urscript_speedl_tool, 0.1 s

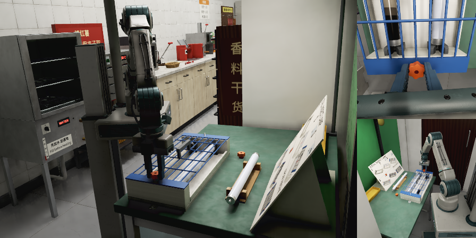R -95 402 815, 0 100 -1, 92 0 -38, 28. Base. Camera 485, -2 28 96, 100 7 0

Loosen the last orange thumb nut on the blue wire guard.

speedl(in_tool([0.000, 0.001, 0.000, 0.05, 0.05, -2.23]), a=5)
rq_move(214)
set_base([0.000, 0.000, 0.00])
